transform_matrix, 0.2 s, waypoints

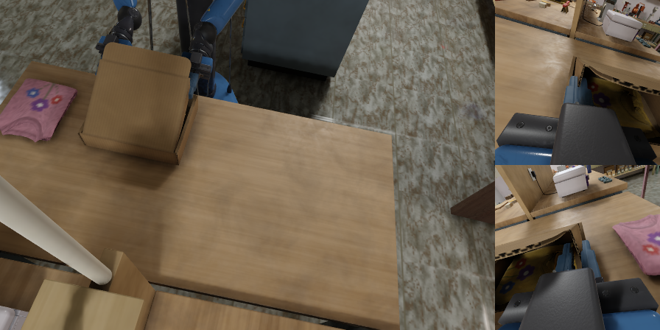R 469 -127 115, 99 -4 -17, -5 -100 -8, 16. L 471 131 115, 98 1 -18, 3 -100 7, 2. Base. Camera 1125 348 901, -50 0 -87, -17 98 10
right matrix: 0.164 -0.051 0.985 0.469 -0.085 -0.996 -0.037 -0.127 0.983 -0.078 -0.168 0.115; gripper: 0.016
left matrix: 0.179 0.027 0.983 0.471 0.074 -0.997 0.014 0.131 0.981 0.071 -0.181 0.115; gripper: 0.002
base: 0.000 0.000 0.000

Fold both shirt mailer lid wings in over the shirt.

right matrix: 0.162 -0.051 0.986 0.466 -0.085 -0.996 -0.037 -0.127 0.983 -0.078 -0.166 0.115
left matrix: 0.174 0.027 0.984 0.471 0.078 -0.997 0.014 0.131 0.982 0.074 -0.175 0.116; gripper: 0.004
